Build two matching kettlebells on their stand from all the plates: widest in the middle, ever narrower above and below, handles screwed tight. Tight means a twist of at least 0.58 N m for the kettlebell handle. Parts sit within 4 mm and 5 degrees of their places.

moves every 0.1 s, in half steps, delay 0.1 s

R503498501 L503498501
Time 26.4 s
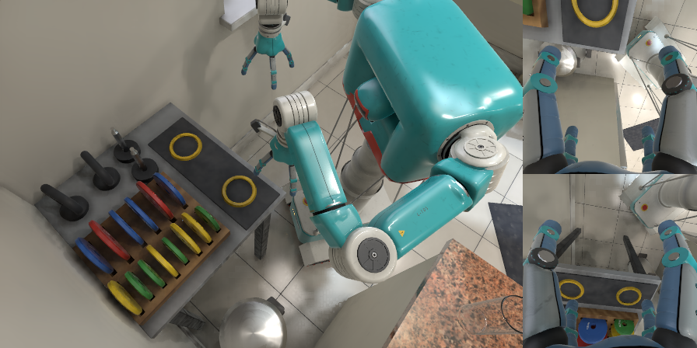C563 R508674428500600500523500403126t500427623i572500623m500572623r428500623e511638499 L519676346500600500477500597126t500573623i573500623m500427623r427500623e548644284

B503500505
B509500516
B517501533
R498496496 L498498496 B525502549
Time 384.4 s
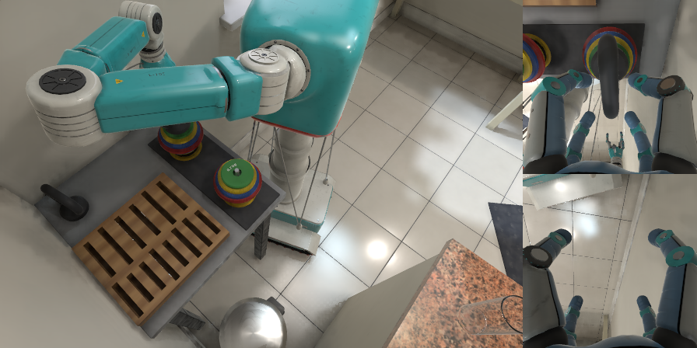C563 R529753509500600500478500598109t500439623i561500623m500562624r439500623e587668537 L440667397500600500400500494058t500536623i535500623m500464623r464500624e432597327

L500532500
L500524500
L502512499
L502502499
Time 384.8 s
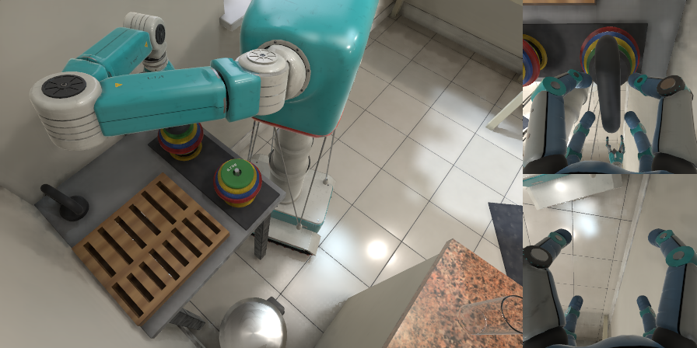C563 R529753509500600500478500598109t500439623i561500623m500562624r439500623e587668537 L440673397500600500400500494058t500536623i535500623m500464623r464500624e431601327

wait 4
L500498500
hold
hold
hold
Lt500493501i492500501m500509500r509500500
Lt500489501i489500501m500512500r512500500
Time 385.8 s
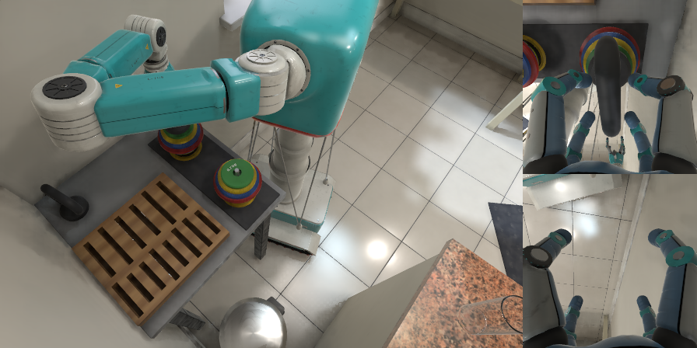C563 R529753509500600500478500598109t500439623i561500623m500562624r439500623e587668537 L440674397500600500400500494058t500536623i535500623m500464623r464500624e430602327

Lt500490500i490500500m500505500r506500499
Lm500506500r506500500
Lt500497499i494500498m500505498r506500498
Lt500494498i489500496m500512496r512500496
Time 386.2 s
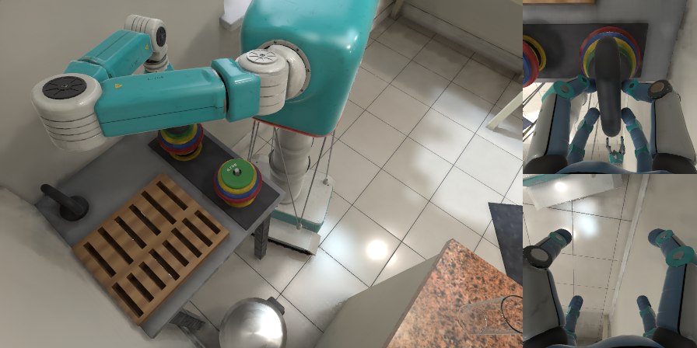C563 R529753509500600500478500598109t500439623i561500623m500562624r439500623e587668537 L440674397500600500400500494039t500525623i526500624m500473623r473500623e430602327

Lt500493497i487500495m500512495r513500495
Lm500509497
Lt500496498i490500496r511500496
Lm500507498
Lt500497499r510500497
Lr510500496
Lt500496499r511500496
Lm500507497
Lr510500496
Lt500497499i492500497m500506498r509500497
Lt500498499i493500497m500505498r508500497
Lm500504498
L500494500500504500500i494500498r507500498
L500494500500526500500i493500497m500505498r508500497
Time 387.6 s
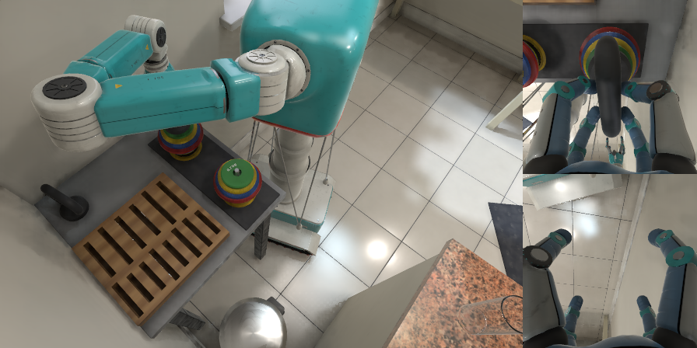C563 R529753509500600500478500598109t500439623i561500623m500562624r439500623e587668537 L440674397500600500400500494032t500523622i525500623m500477622r475500623e430602327

L500494500500552500500t500497499i490500497m500507498r510500497
L500496500500564500500t500496498i489500496m500508497r511500496
L502496499500566500500
L500494500500564500500t500497499i491500497e501494502
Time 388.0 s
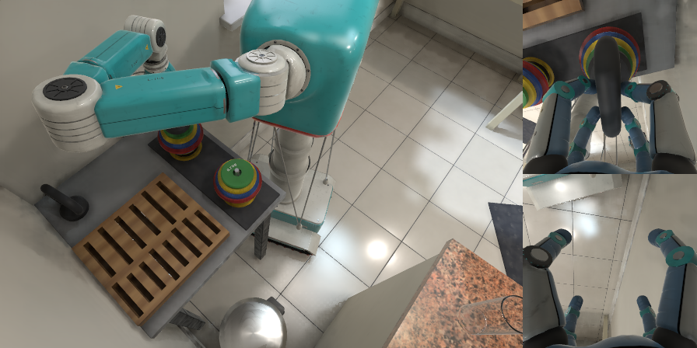C563 R529753509500600500478500598109t500439623i561500623m500562624r439500623e587668537 L440674397500600500403500525032t500523622i524500623m500477622r476500623e430602327

L500494500500564500500i490500496
L500494500501566502500t500496499
L500496500501566502500
L502496499500566500500t500497499
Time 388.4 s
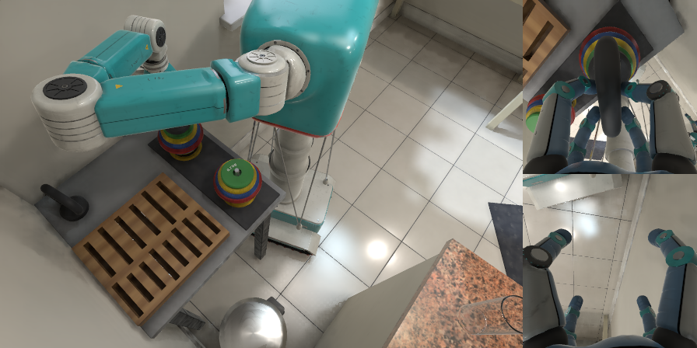C563 R529753509500600500478500598109t500439623i561500623m500562624r439500623e587668537 L441674397500600500426500568032t500523622i524500623m500478622r476500623e431602327

L502494499500562500500i491500497m500506498r509500496
L500494500500538500500t500498499i492500497m500505498r509500497e500492504
Li493500497r508500497
hold
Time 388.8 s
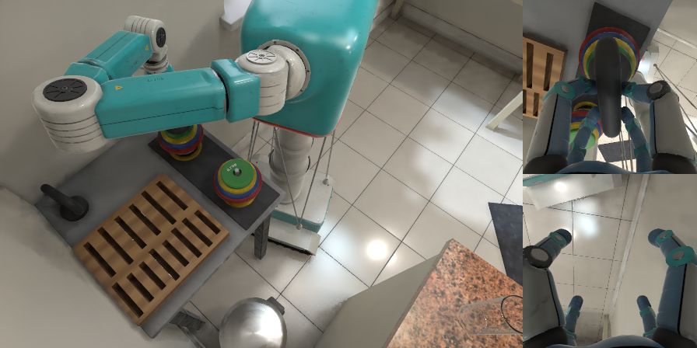C563 R529753509500600500478500598109t500439623i561500623m500562624r439500623e587668537 L441674397500600500459500591032t500523622i524500623m500478622r475500623e430602327

Li492500497
L502494499500506500500t500497499i491500497m500507498r510500496
L502494499500532500500t500496499r511500496
L500496500500560500500i490500497
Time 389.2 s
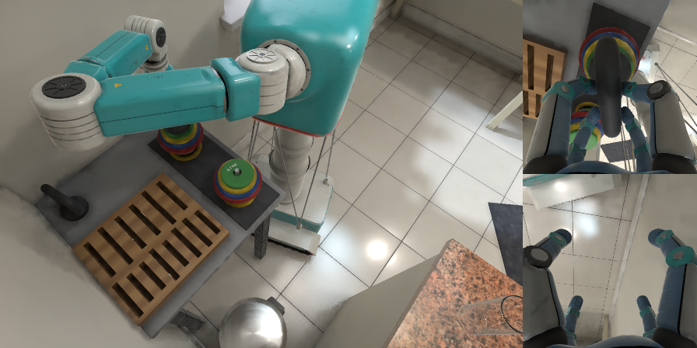C563 R529753509500600500478500598109t500439623i561500623m500562624r439500623e587668536 L441675397500600500461500592032t500523622i524500623m500478622r475500623e430601328

L500496500500574500500
L502496499501576502500t500498499i492500497m500506498r509500497
L502496499501576502500i493500497m500504498r508500497
L502496499500576500500t500499500i495500498m500503499r507500498
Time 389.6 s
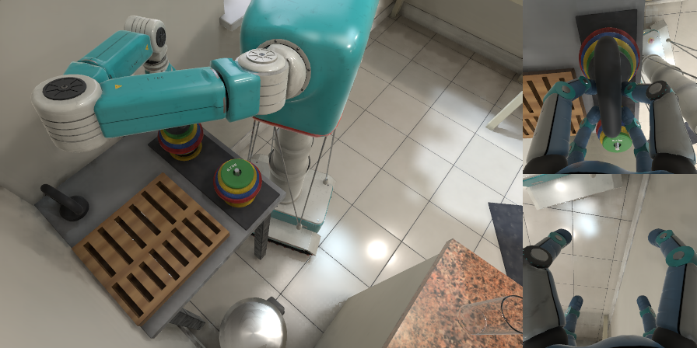C563 R529753509500600500478500598109t500439623i561500623m500562624r439500623e587668536 L441675397500600500510500600031t500523622i524500623m500478622r476500623e430602327

L500496500500578500500m500502499r506500498e501494506
L500494500500572500500t500499499i494500498m500503499r507500497
L502494499500544500500
L502496499500516500500t500499499i495500498r506500498
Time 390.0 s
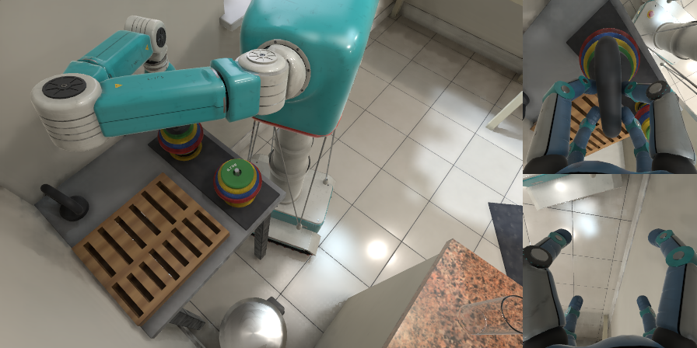C563 R529753509500600500478500598109t500439623i561500623m500562624r439500623e587668537 L441675397500600500561500579033t500523623i524500623m500477622r475500623e430602327

Lt500497499i492500497m500505498r509500497
Lt500494498i488500495m500509496r513500495
L500494500500506500500t500493498i487500495m500511496r514500495
L500494500500532500500t500494498m500510496
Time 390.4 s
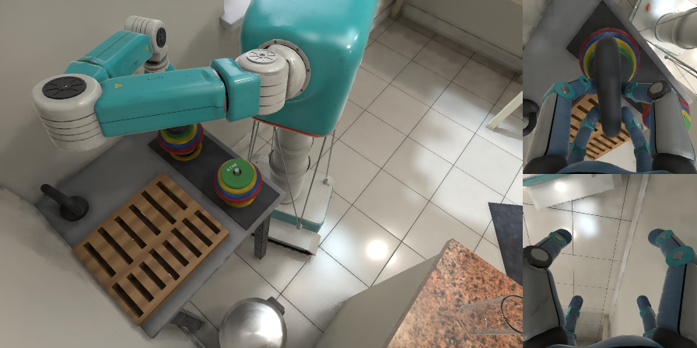C563 R529753509500600500478500598109t500439623i561500623m500562624r439500623e587668537 L441675396500600500566500575032t500523622i524500623m500478622r476500623e430602327

L502494499500560500500t500495498i489500496m500509497r512500495
L502494499500572500500t500497499i491500497m500507498r511500496
L500494500500576500500t500498499i492500497m500505498r509500496
L500494500501576502500i493500497r508500497e501494502
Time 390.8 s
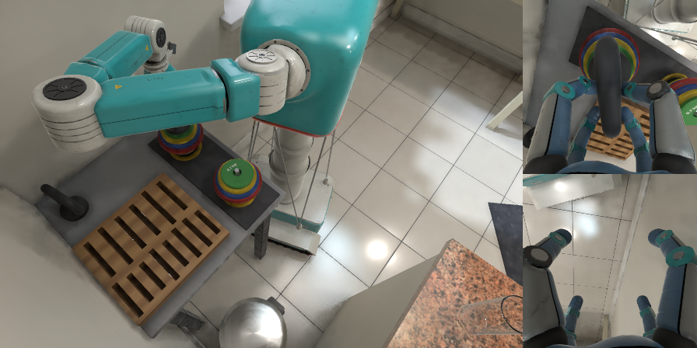C563 R529753509500600500478500598109t500439623i561500623m500562624r439500623e587668537 L440675396500600500589500546031t500522622i524500623m500478622r476500623e430602327

L501494502501576502500t500499499i494500498m500504499r507500497
L500496500500576500500
L502496499500572500500t500498499i493500497m500505498r509500497
L502494499500544500500t500496499i490500497m500507497r511500496
